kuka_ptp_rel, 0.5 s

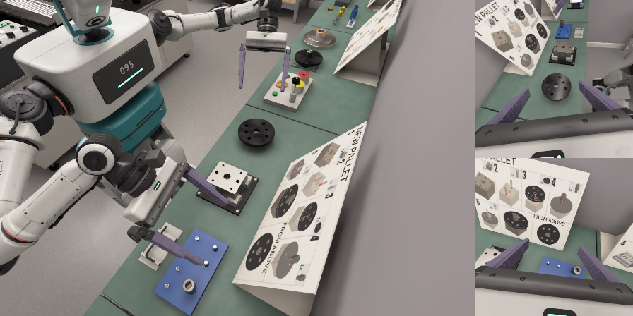R joints 63 57 -42 122 -123 86 43, 553 -250 178, 70 11 -71, 15 -99 0, 128. L joints 45 71 -23 108 -67 82 -38, 449 251 177, 24 -67 -70, -94 -33 0, 128. Torso joints 315. Base. Camera 710 -409 695, -29 54 -79, 89 46 -1

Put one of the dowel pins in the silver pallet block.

R: PTP_REL {A1 -11.48, A2 2.24, A3 -3.55, A4 1.50, A5 -9.78, A6 -10.29, A7 2.67}
R: GRIP(51.0)
L: PTP_REL {A1 -13.37, A2 2.26, A3 -1.38, A4 1.54, A5 -2.65, A6 -11.02, A7 -8.10}
L: GRIP(100.0)
